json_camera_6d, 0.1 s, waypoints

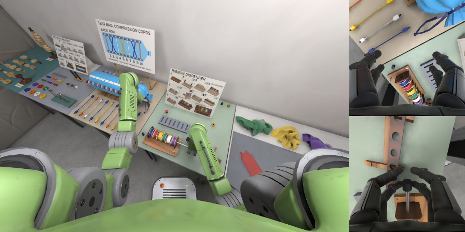R 126 216 764, 5 56 83, -40 77 -50, 15, tips 18 -16 146, 18 15 146, -18 18 147, -18 -18 147. L -243 -56 807, -5 48 88, 80 -51 33, 110, tips 18 63 147, 18 -63 147, -18 -62 147, -18 63 147. Base. Head 0 57. Camera 818, 0 -54 -84
{"right": {"position": [0.126, 0.216, 0.764], "rotation": [0.915, 0.305, -0.263, -0.399, 0.771, -0.497], "gripper": 0.015, "thumb": [0.018, -0.016, 0.146], "index": [0.018, 0.015, 0.146], "middle": [-0.018, 0.018, 0.147], "ring": [-0.018, -0.018, 0.147]}, "left": {"position": [-0.243, -0.056, 0.807], "rotation": [-0.600, -0.717, 0.354, 0.798, -0.507, 0.326], "gripper": 0.110, "thumb": [0.018, 0.063, 0.147], "index": [0.018, -0.063, 0.147], "middle": [-0.018, -0.062, 0.147], "ring": [-0.018, 0.063, 0.147]}, "base": [0.000, 0.000, 0.000], "head": [0.001, 0.999]}

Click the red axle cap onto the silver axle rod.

{"right": {"position": [0.106, 0.209, 0.769], "rotation": [0.915, 0.305, -0.262, -0.399, 0.770, -0.497], "gripper": 0.015, "thumb": [0.018, -0.016, 0.146], "index": [0.018, 0.016, 0.147], "middle": [-0.018, 0.004, 0.142], "ring": [-0.018, -0.005, 0.143]}, "left": {"position": [-0.243, -0.056, 0.807], "rotation": [-0.610, -0.706, 0.359, 0.791, -0.517, 0.326], "gripper": 0.109, "thumb": [0.018, 0.063, 0.147], "index": [0.018, -0.063, 0.147], "middle": [-0.018, -0.062, 0.147], "ring": [-0.018, 0.063, 0.147]}, "base": [0.000, 0.000, 0.000], "head": [-0.001, 0.999]}
